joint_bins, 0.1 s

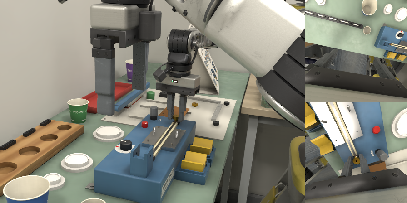R joints 75 32 -85 120 -102 94 6, 336 -77 906, 0 0 -100, 99 -15 0, 21. L joints 157 86 -127 116 -72 115 -147, 302 394 1112, 0 0 -100, 0 -100 0, 110. Torso joints 409. Base. Camera 122 837 1261, 28 -90 -32, -95 -31 4

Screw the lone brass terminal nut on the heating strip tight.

127 128 129 128 128 128 137 42 128 128 128 128 128 128 128 255 128 128 128 128
